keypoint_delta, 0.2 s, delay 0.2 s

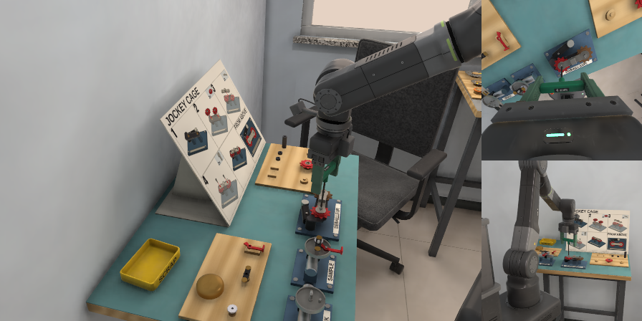R 190 496 720, 0 100 0, 58 0 81, 75. Base. Camera 635, 0 53 85, 100 -1 0

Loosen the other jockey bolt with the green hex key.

R500499500470500568528500432 B500500500
